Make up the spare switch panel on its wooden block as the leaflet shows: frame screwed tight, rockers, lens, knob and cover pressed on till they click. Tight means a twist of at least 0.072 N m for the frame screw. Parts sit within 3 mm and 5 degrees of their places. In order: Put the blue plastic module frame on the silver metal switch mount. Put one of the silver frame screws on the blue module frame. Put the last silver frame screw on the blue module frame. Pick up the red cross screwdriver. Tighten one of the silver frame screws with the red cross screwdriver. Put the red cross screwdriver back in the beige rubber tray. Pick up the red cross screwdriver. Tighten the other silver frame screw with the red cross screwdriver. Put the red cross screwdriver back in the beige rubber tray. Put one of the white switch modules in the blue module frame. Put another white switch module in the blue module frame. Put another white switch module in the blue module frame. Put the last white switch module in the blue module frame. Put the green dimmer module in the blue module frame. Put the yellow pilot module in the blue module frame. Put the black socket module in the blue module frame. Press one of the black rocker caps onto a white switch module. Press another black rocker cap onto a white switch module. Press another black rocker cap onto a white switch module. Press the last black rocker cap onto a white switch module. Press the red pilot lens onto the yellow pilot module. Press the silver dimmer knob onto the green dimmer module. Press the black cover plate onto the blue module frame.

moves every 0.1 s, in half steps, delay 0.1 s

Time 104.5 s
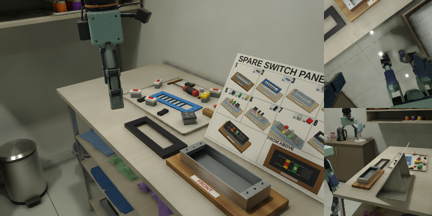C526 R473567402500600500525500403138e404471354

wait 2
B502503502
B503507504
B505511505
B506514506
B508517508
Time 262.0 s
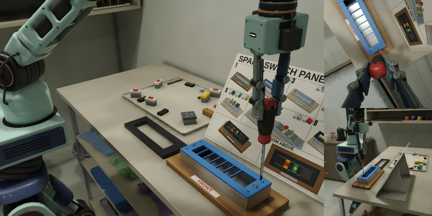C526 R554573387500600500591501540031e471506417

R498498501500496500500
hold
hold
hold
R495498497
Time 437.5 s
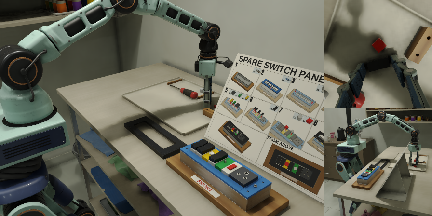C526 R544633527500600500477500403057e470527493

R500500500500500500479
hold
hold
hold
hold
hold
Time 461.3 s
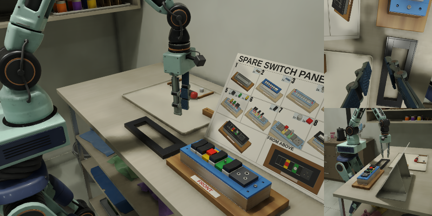C526 R512607469500600500447500415033e444482464

R476500619500472500500
R489500619501472502500
R497500619501472502500
R510500621501470497500
R522500619500470494500
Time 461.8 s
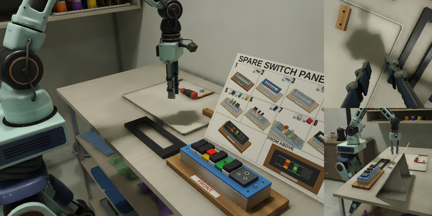C526 R509607501500600499471499404033e442484474

R535500615499472492500
R545500612501472491500
R554500608501474491500
R563500603501474491500
R567502602501472491500
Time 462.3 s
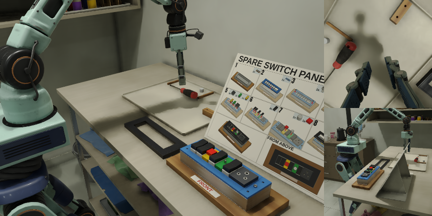C526 R520607532507600499497499400033e448496488

R568504600503472491500
R567510596505472488500
R565520590505470488500
R553534573504478492500
R541546556503490495500
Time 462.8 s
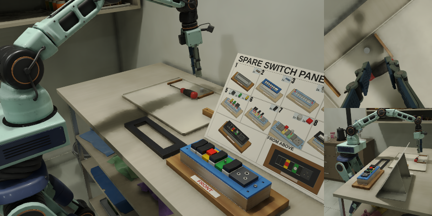C526 R537610558515599503524499403033e459518500

R525552532
R513550513
R505532503
R503512501502500499500
hold
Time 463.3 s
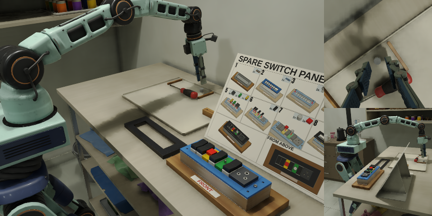C526 R541621564516599504526500403033e465536504

hold
R503516501
R503534503501500497500
R501540504
R501532502
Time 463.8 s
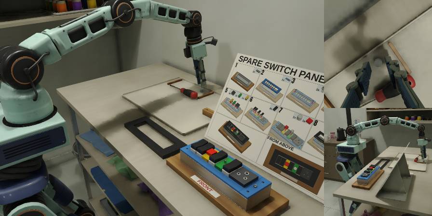C526 R542626564517598505526500403033e465538505

R501524502
R500518500
hold
R500502500
hold
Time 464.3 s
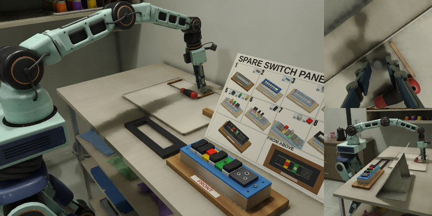C526 R542631565517598505526500403033e465540505

R500500500500500500476
hold
hold
hold
hold
hold
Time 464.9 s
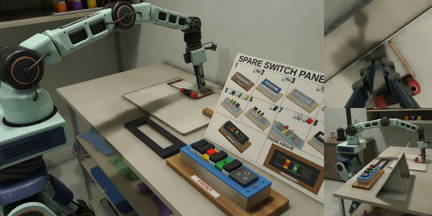C526 R542631565517598505526500403017e465540505

hold
hold
R500472500
R499442498
R492416490
R484412476
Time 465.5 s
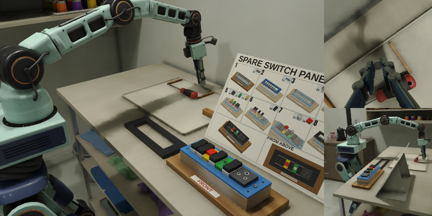C526 R542623564517598505526500403017e465537505

R469416449498510501500
R452436423498520501500
R442462405499524503500
R437482397499526503500
R435496391499528503500
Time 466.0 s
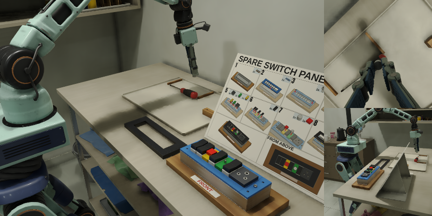C526 R531606546518598503512501401017e454507496

R432500390497528503500
R438500388497526503500e446442463
R446502385496526501500e452448461
R455502380498528501500e462454455
R467502378499530503500
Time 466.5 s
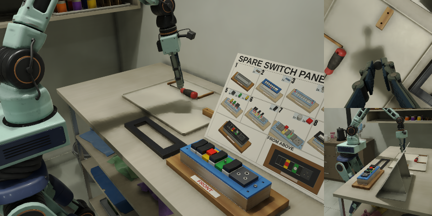C526 R514605515518598498486501401017e439487484

R482502373499530503500
R494500372496530501500
R507500374498528501500
R517500372499528503500
R531500376498528501500
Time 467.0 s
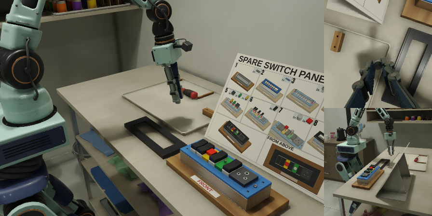C526 R512605481516598494460501408017e434480471

R539502376498526501500
R542500379498526501500
R544500378500526500500
R544500378499526498500
R545500380499526498500
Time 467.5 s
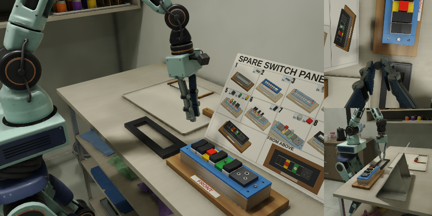C526 R522605448513599490439500421017e443481464

R543500381499526498500
R543500381498528501500
R543500387498528501500
R540502397499528498500
R530510419499518498500
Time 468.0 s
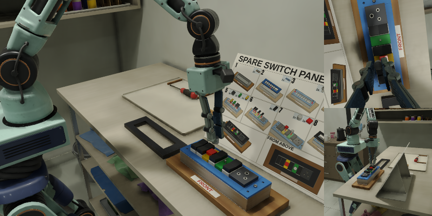C526 R534605416510599486420499439017e457488455

R518516446
R510512474
R504504492499500498500
hold
hold
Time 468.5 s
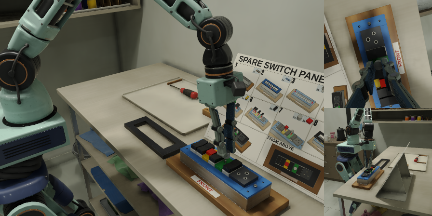C526 R537608406510599486417500444017e464493450

hold
R501504502
R499510503
R498512501
R498512501
R500512500
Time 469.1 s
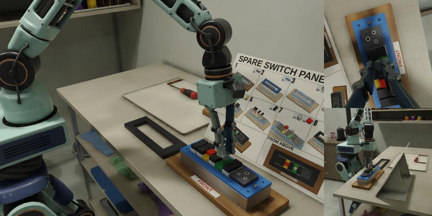C526 R537609406510598486417500444017e464493450

R500512500
R500510500
R500510500
R500512500
R500512500
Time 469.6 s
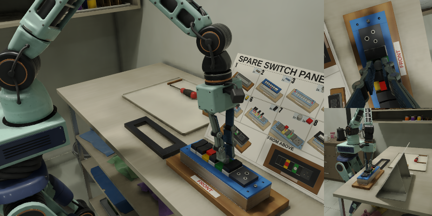C526 R537612406510598486417500444017e465495450

R500514500
R501516502
R502502499500500500500
hold
hold
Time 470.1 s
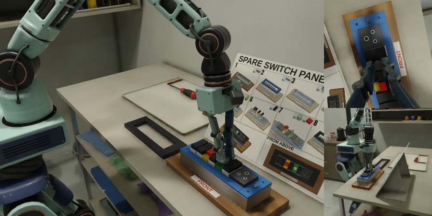C526 R537613406510598485417500444017e466495450

hold
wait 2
R501502502500500500514
R501502502500500500511
hold
hold
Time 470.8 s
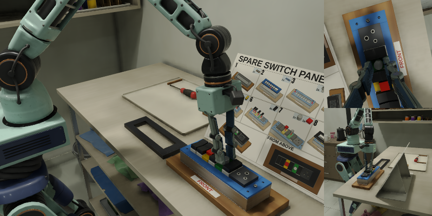C526 R537613406510598486417500444030e466495450

R500496500
R500478500
R496460506
R475462533501500502500
R453476564503500503540
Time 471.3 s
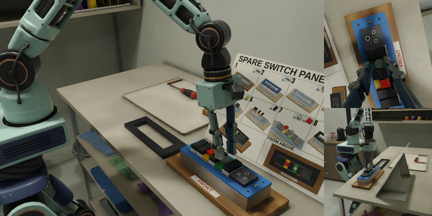C526 R537609407510598486417500444028e463493450

R436488588506500504540
R427494599506502506540
R425498605506502506540
R425500606506500506540
R425500605508500506535
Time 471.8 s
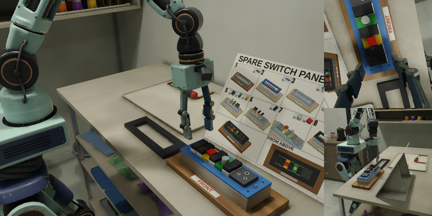C526 R520605430507599490417500445069e448483458

R423502605508500506500
R425504605506500506500
R427508604507502508500
R430520596509502508500
R439536583508500506500
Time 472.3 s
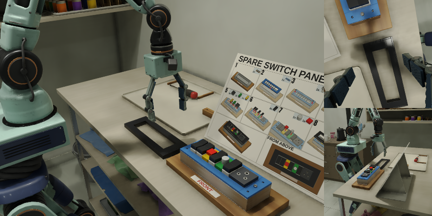C526 R500606458503600496416500445104e433477462

R455552563506500504500
R472562543
R485564524
R493556511
R498532501502500499500
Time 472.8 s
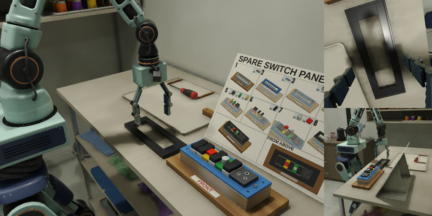C526 R489620473500600499416499445104e436480469

R500510500
hold
hold
R503516495
R501534489
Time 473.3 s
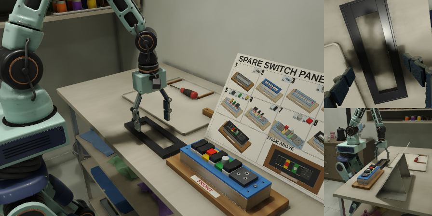C526 R489624473500600500416500445104e439481470

R501540491
R501536496
R500526500502498499500
R500516500
R500508500
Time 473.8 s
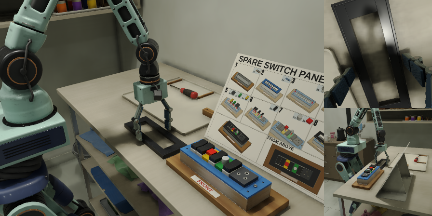C526 R489633472500600500416500445104e447486472

R500502500
hold
R500498500500500500483
R500500500
hold
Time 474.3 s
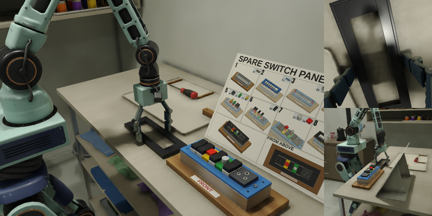C526 R489634471500600500417500445103e447486471

hold
hold
hold
hold
hold
R500470500
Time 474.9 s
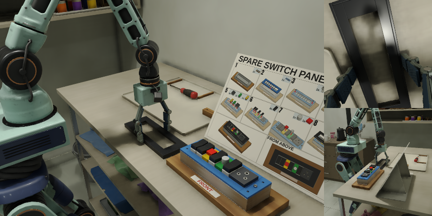C526 R489634471500600500417500445095e447486471

R501436497
R502412493
R510408484498500501500
R529422459
R550442433
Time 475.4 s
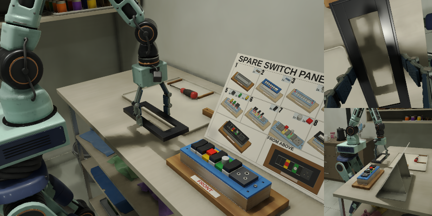C526 R491615469501600500417501445095e435478466

R564468414
R569484408
R570494406
R570498406
R570500404
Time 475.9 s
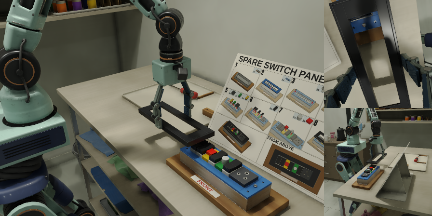C526 R508608446499600500417500445095e442480460

R570500404
R570500406
R569500408
R566502411499498498500
R558502420
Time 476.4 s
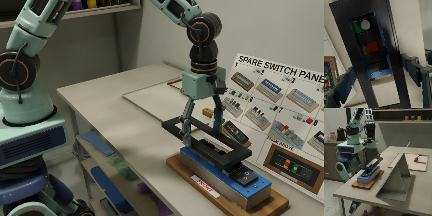C526 R527608420499600500417499444095e459489452

R543506440
R531510458
R516508478
hold
hold
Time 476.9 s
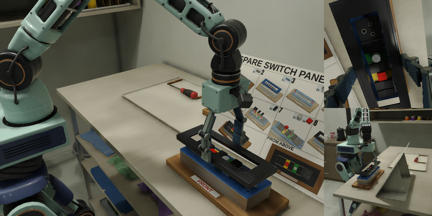C526 R536610408499600500417500444095e468497444

hold
R500500500
R501504502
R499508504
R499512504
R501512502
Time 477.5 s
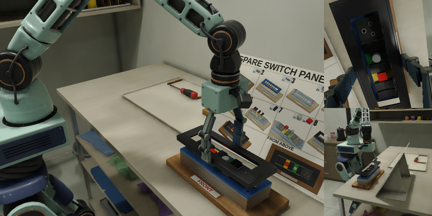C526 R536611408500600500417500444095e468497444

R500510500
R500510500
R500510500499500498500
R500510500501500496500
R497508499504500494500
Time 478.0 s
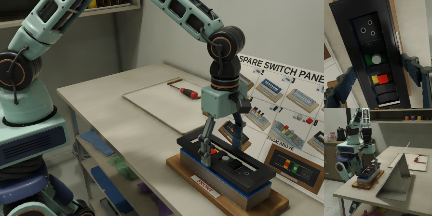C526 R536614409500600500417500444095e469498444

R497508497506500494500
R497508497506500492500
R500508500
R500508500
hold
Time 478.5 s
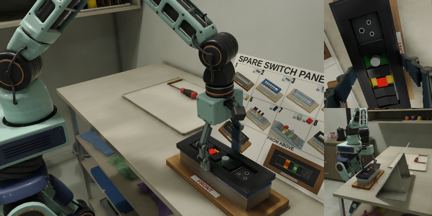C526 R535617408506600504417507444095e468497441

R504502501
R505500503
R506502504
R505502503499500503500
R507504502496500506500
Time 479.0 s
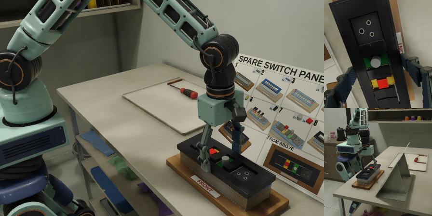C526 R535618408505600503417506444095e469498442

R507506502496500506500
R504504501497500505500
R501502504
R500502506
R499504504
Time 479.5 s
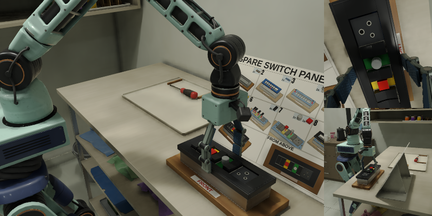C526 R536619408500600500417500444095e471500444

R501506502
R501510502
R501512502
hold
hold
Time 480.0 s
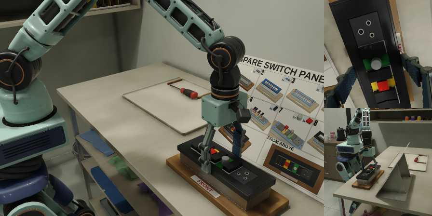C526 R536619408500600500417500444095e472501444

R501506502
R500500500499500498514
R500500500499500498511
hold
hold
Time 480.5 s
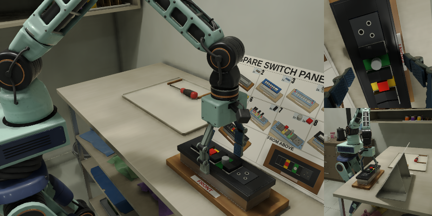C526 R536619408500600500417500444106e471500444

R500496500
R500476500
R498452501
R496430499
R490418501
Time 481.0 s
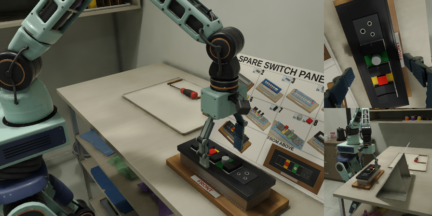C526 R536612408501600500417501444106e469498444

R471418507
R449422512
R432434518499500503500
R427446520
R430460519
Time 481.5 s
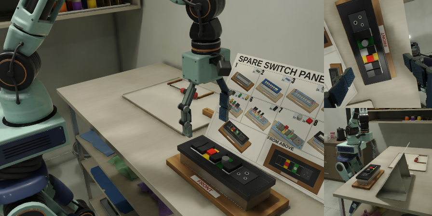C526 R524592411501600500417501444106e454485446

R444474514
R468488506
R490496503
hold
hold
